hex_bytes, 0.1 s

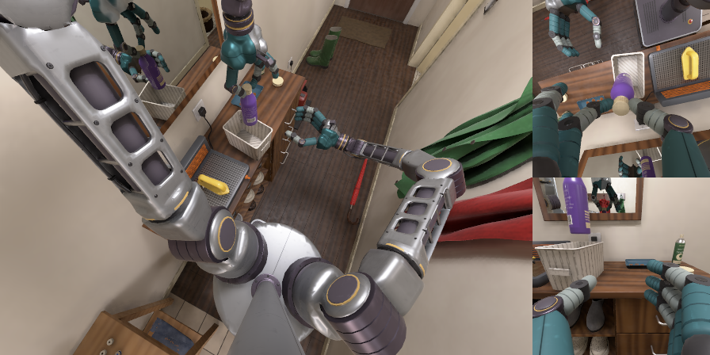R 152 932 697, -91 0 43, 43 0 91, 107, tips 0 -69 232, 37 66 234, 0 66 234, -37 67 235. L -73 631 645, 1 100 4, -66 4 -75, 29, tips 0 30 231, 37 -125 232, 0 -27 234, -37 -124 232. Camera 1020, 0 92 39, 100 0 0

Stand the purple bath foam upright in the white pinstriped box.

8008018018008008007688008008008008008008008008008008008007FC84E807800800800ED8800800800800800800800800800800800800
